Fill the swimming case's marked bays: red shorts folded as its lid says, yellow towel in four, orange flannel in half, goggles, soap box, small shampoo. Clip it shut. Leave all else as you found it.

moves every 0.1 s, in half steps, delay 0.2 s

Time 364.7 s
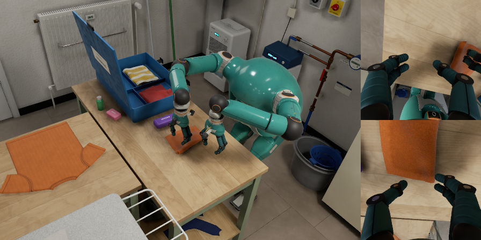C540 R512760534500600499572500431056t500463646i512536647m488536647e511711609 L547746504500600500420500560052t500535646i512466647m488466647e618703487

R500494533500468500500 L492506526500468500500t500501500
R500494533500466500500 L491506526500468500500
R499496531500466500500 L491504526500470500500
R499496531500466500500 L490504524500470500500e487488508
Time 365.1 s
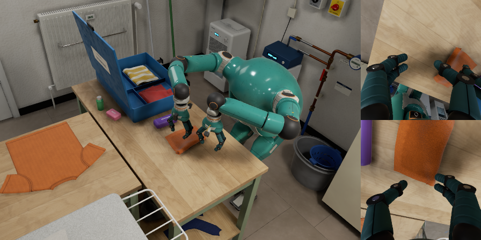C540 R512757540500600500586500449056t500463646i512536647m488536647e507710614 L545747509500600500408500540055t500536646i512465647m488464647e615703488

R499496531500468500500 L490506524500468500500
R499494529500468500500 L490506524500468500500
R499496529502466500500 L492508522500470500500
R499496531502466500500 L492506522500470500500
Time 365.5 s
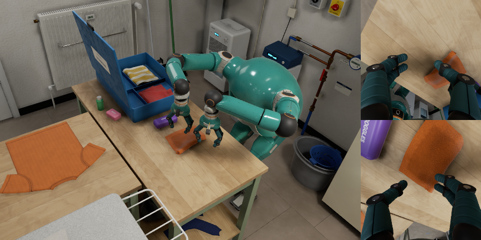C540 R512756546500600499596500472056t500463646i512536647m488536647e504710620 L543748514500600500402500518055t500537646i512465647m488464647e612701490

R499496531500468498500e487496529 L492506524500470500500
R499494529500468498500 L493506528500470500500
R503496526500464500500 L489510530500468500500
R506500523500462500500 L485514531500468500500
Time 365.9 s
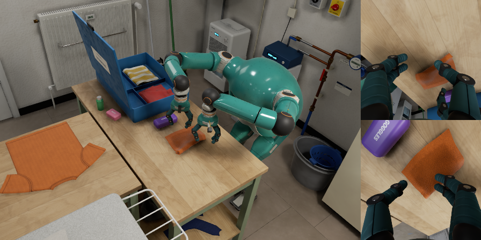C540 R512755552500600499600500496056t500463646i512536647m488536647e501710626 L541749519500600500400500495055t500537646i512465647m488464647e609700491

R506502521500462500500 L483516531500468500500
R506502519502462500500 L484516533500468500500
R506502519502462500500 L483514531500468500500
R506504521500462500500 L483512531500468502500
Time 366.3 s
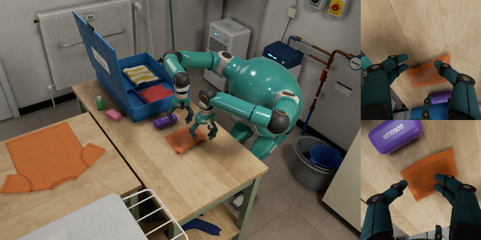C540 R513755558500600500596500528056t500463646i512536647m488536647e499711630 L538753527501600500405501468055t500537646i512465647m488464647e604700494

R506504521500462500500e493500519 L483512531500466502500
R506502519500464500500 L485512529500470500500
R504500511500478500500 L491508518500480500500
R501502504
